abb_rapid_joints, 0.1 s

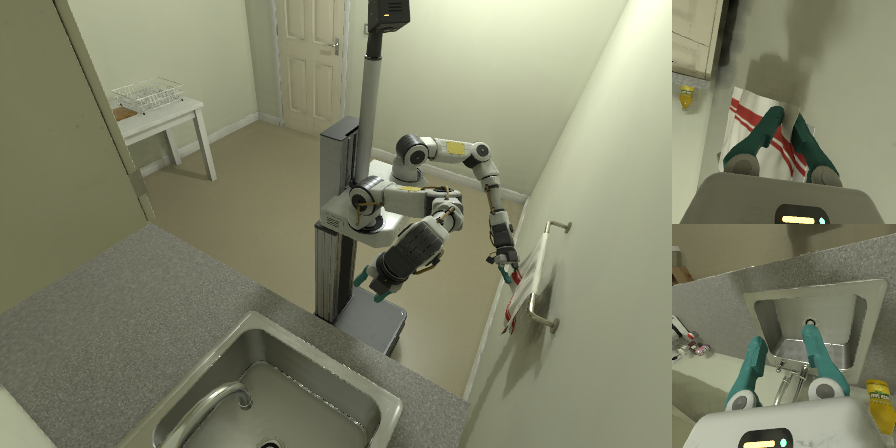R joints 10 69 -106 76 -133 -107 166, 247 -545 1249, -41 0 -91, 91 7 -41, 40. L joints 44 92 54 90 37 12 -135, 561 40 897, 47 -75 -47, 85 53 0, 1. Torso joints 754. Camera 415 -995 1837, -38 66 -65, 85 52 3
T_ROB_R: MoveAbsJ [9.7,68.8,-106.1,75.9,-133.1,-107.4,166.2], vmax, fine, tool0;
T_ROB_R: g_MoveTo 40.0;
T_ROB_L: MoveAbsJ [44.2,91.8,53.8,90.1,37.0,12.2,-135.0], vmax, fine, tool0;
T_ROB_L: g_MoveTo 1.4;
Set_torso [753.8];

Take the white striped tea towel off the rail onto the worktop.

T_ROB_L: g_MoveTo 0.0;
